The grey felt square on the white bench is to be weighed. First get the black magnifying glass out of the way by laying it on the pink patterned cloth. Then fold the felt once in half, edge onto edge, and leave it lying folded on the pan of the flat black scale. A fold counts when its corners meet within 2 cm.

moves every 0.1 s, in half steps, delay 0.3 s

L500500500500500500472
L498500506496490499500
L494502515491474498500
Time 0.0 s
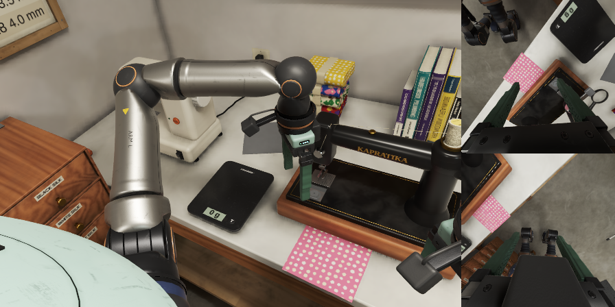C541 R550612293500600500523500403080e544583229 L517628369500600500478500597080e447573386

L488504543484454495500
L480506577478436493500
L479508599473424490500
L487510605473422490500
Re500502500 L497510605472420491500e516634512
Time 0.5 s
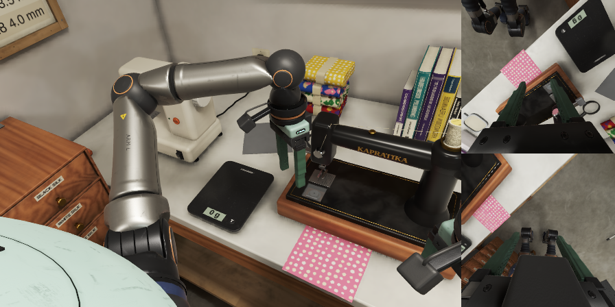C541 R550612293500600500523500403080e544583229 L515628376504600491453510588052e444579388

L504512608470416493500e520588503
L512512604470414493500e508540499
L527508598470412490500
L539510594471412488500
L553514590473412490500
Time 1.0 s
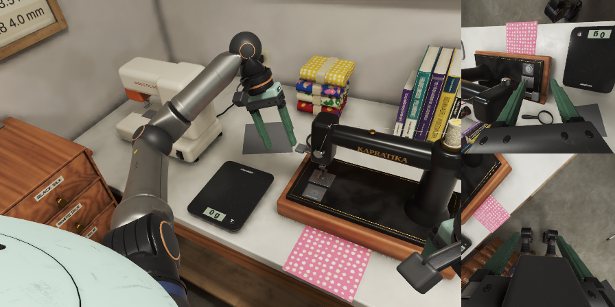C541 R550612293500600500522500403080e544583229 L513631404528593475410534527052e441612393

L563516582473412490500e504488501
L572518574474412488500e519508502
L581524568474414488500e537528500
L591532565474412488500
L596540559474412488500
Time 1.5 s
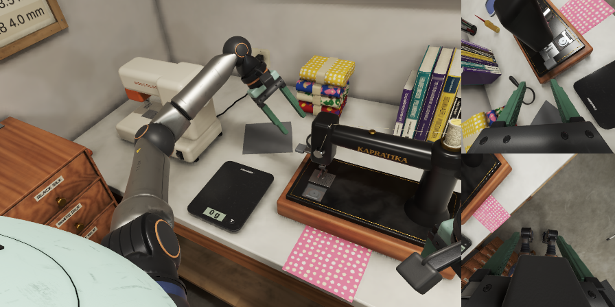C541 R550612293500600500522500403080e544583229 L525635428555582484426538444052e442612393

L598550553473412490500
L595558546477422490500
L585564536485440494500
L562560527491462496500
L538548516
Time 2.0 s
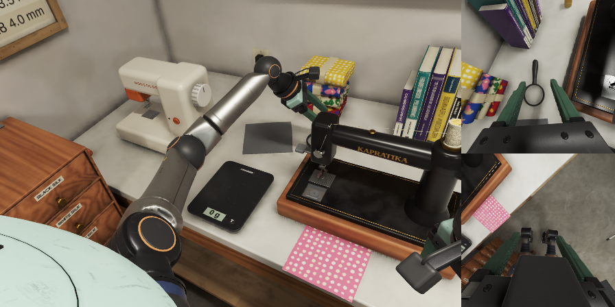C541 R550612293500600500523500403080e544583229 L550647443564576512495520402052e458622392

L518532509
L506516505502498501500
hold
hold
hold
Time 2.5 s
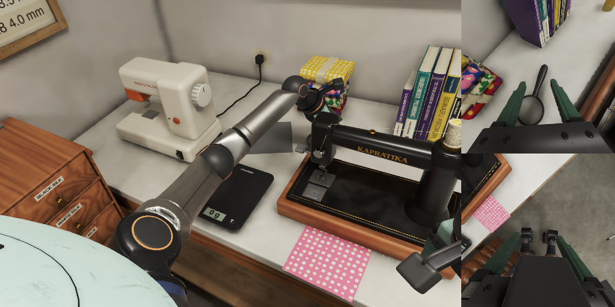C541 R550612293500600500522500403080e544583229 L562660448562576521517513402052e473627388

hold
L499498502
L498498503
hold
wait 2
L508524503500500500496
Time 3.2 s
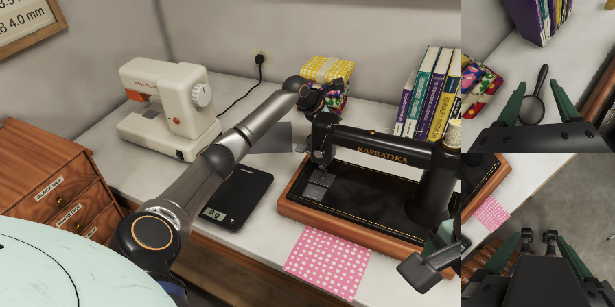C541 R550612293500600500522500403080e544583229 L562660449561576522518514403052e474627387

L512550507
L518566509500502500500
L520566510
L520552507
L515534506
L508516503
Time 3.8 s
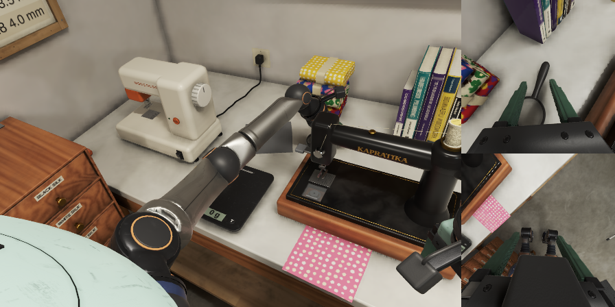C541 R550612293500600500523500403080e544583229 L564668450561576522517514402048e478628385

hold
L500504500
hold
L500504500500500500460
L500504500500500500460
L502504501500500500460
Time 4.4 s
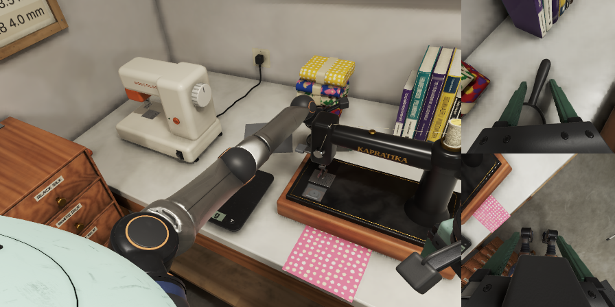C541 R550612293500600500523500403080e544583229 L567676451562576522517514402048e486626382

L502502501500500500463
hold
hold
hold
hold
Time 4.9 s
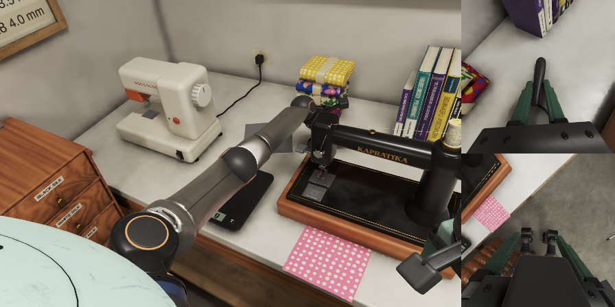C541 R550612293500600500522500403080e544583229 L567677451562576521517514402020e487626382

L499496502
L499490502
L497476500
L494466501
L485454504
L479450504
L483466502
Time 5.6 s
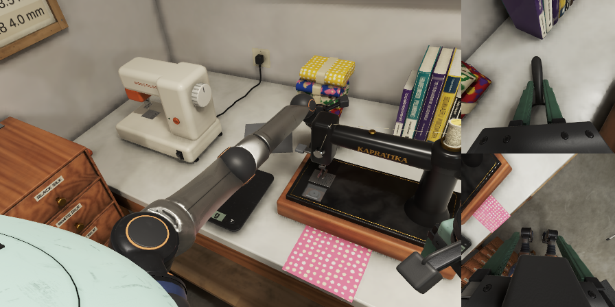C541 R550612293500600500523500403080e544583229 L567674451562576521517514402019e485626383

L494488501
hold
hold
hold
hold
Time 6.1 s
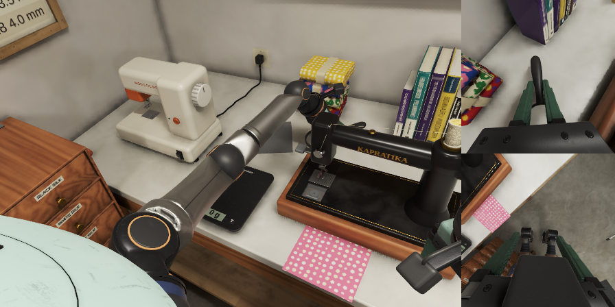C541 R550612293500600500523500403080e544583229 L563665452562576521517514402019e480626385

L501500498
hold
L501500498
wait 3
L493476500
L481450498
L455430494e441490526
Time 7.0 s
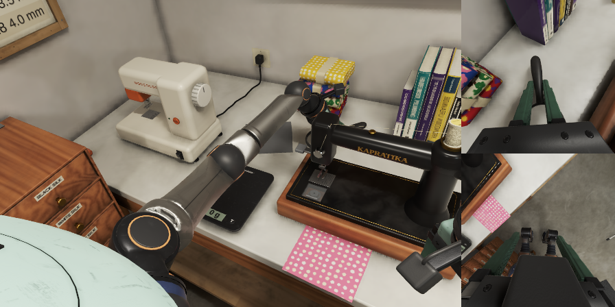C541 R550612293500600500523500403080e544583229 L564666452562576521517514402019e480626385

L431422488499502502500
L410422480499506502500
L403428473499512502500
L420446470499512502500e398450516
L443466472497510500500e411432509
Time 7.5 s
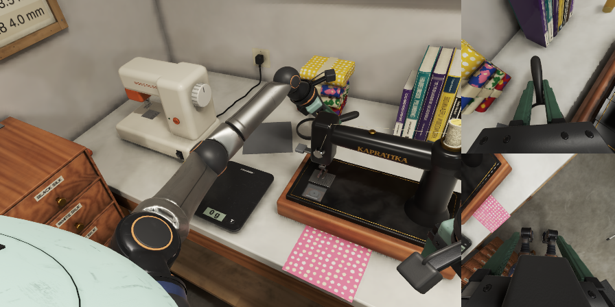C541 R550612293500600500522500403080e544583229 L555652451561576522517514402019e468624390

L455474474497510500500
L458474473499508502500e428368489
L450470467499508502500e435358476
L433464460498510499500e429390462
L422464447498514499500
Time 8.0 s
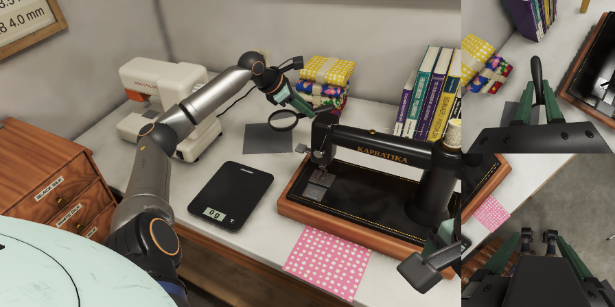C541 R550612293500600500522500403080e544583229 L536638443563576516508514401019e442609393

L414466428499516502500
L415470409499518502500
L425478394499520502500
L437488383499524502500
L456502375499524502500e440482440
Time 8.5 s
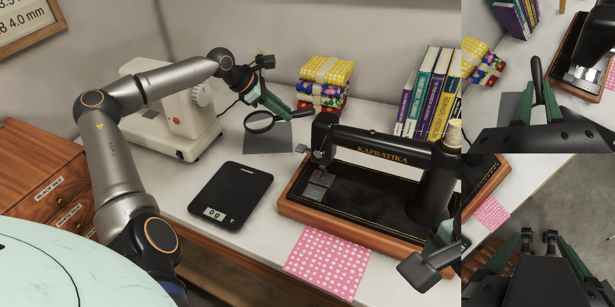C541 R550612293500600500523500403080e544583229 L518629429564576509498514401019e422581383

L474512371499524502500e456484449
L496524372499524502500e472492467
L513536375500524500500
L533546382500522500500
L548552386500522500500
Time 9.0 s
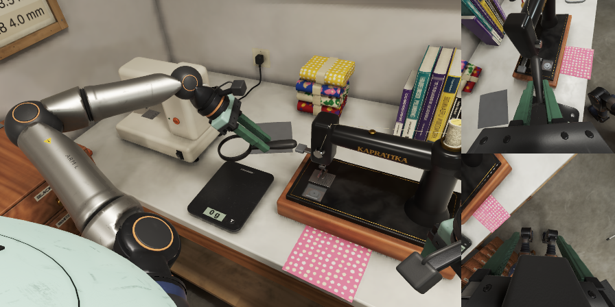C541 R550612293500600500522500403080e544583229 L504628397565576497479514403019e403575366

L557558400500520500500
L562560417498518499500
L560556433498514499500
L554550451498512499500
L549544462500510497500
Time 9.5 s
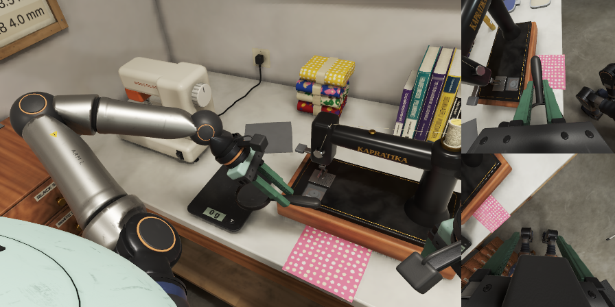C541 R550612293500600500523500403080e544583229 L514641366562577484460514410019e410571370

L546542469501508498500
L542542477e613460499
L538540483500504500500e630440470
L533540482498504499500e636446459
L532542484498504499500e621474465
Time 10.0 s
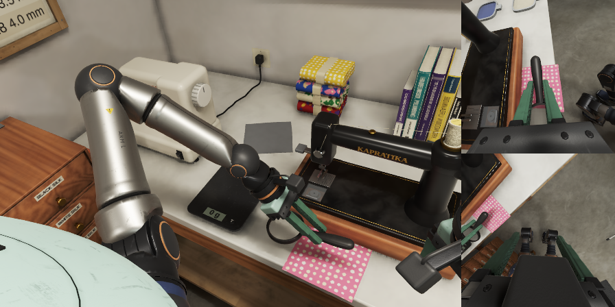C541 R550612293501600500523500403080e544583229 L528655353560576477450514415019e436568381

L527544490e593504482
L518542496e565518496
L507538500e541524506
L502534501e524526511
L500528500e517524510
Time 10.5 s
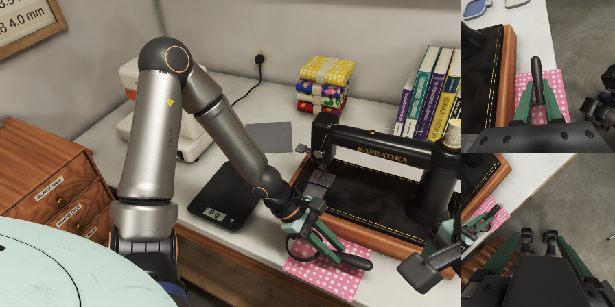C541 R550612293500600500522500403080e544583229 L537667348560576474447513416019e468559374

L499520502e511518508
L499510502e505508504
L500504500501500498500e502504501
hold
hold
